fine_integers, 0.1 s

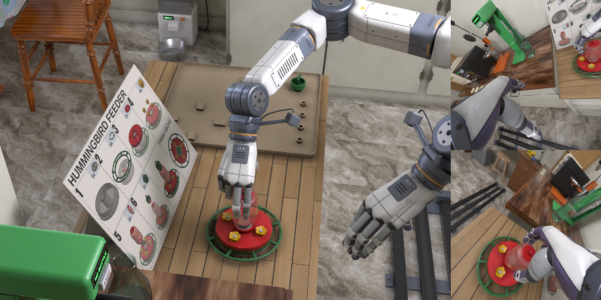R 587 -248 118, -1 0 -100, 51 86 -1, 67, tips 15 5 125, 24 87 125, 6 88 125, -10 41 66, -21 39 60. L 457 47 272, 0 0 -100, -100 0 0, 96, tips 15 12 123, 21 -106 124, 4 -106 125, -13 -107 122, -28 -104 102. Base. Camera 958 630 1099, -26 -70 -66, -94 35 0
58723,-24844,11843,-8266,-30233,69,6696,1457,548,12457,2411,8722,12513,595,8764,12508,-1027,4055,6635,-2108,3887,5953,45675,4685,27199,-22217,22211,2,9600,1504,1198,12309,2111,-10565,12424,400,-10619,12530,-1255,-10691,12154,-2815,-10437,10222,0,0,0

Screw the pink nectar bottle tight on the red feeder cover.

58626,-24858,11843,-1800,-31302,92,6730,1457,576,12459,2412,8740,12513,595,8769,12503,-1030,4051,6640,-2072,3894,5963,45676,4658,27248,-22215,22214,-1,9600,1502,1196,12309,2112,-10564,12424,399,-10618,12530,-1257,-10692,12154,-2817,-10436,10223,-2,-4,-1
